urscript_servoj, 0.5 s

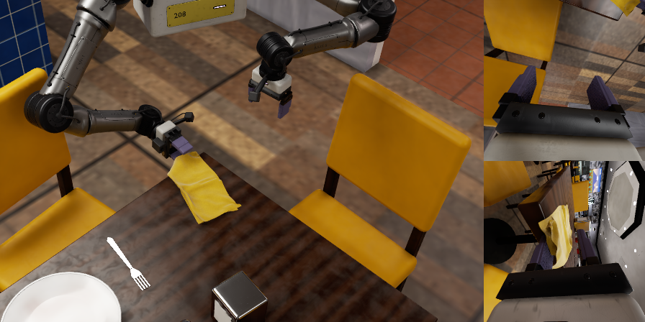R joints 43 46 -119 121 -67 -80 24, 333 -147 769, 93 34 -10, 9 4 99, 42. L joints 86 28 -89 117 86 -91 25, 421 61 971, 0 0 -100, -90 -44 0, 88. Torso joints 307. Base. Camera 1572 -628 2103, -62 33 -71, 42 90 6
servoj([0.7455, 0.8053, -2.0853, 2.1115, -1.1659, -1.4001, 0.4192]) # right
rq_move(141) # right
servoj([1.5024, 0.4974, -1.5557, 2.0489, 1.5077, -1.5820, 0.4372]) # left
rq_move(16) # left
set_torso([0.307])
set_base([0.000, 0.000, 0.0000])

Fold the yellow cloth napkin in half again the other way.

servoj([0.7420, 0.8049, -2.0856, 2.1049, -1.1695, -1.3998, 0.4241]) # right
rq_move(196) # right
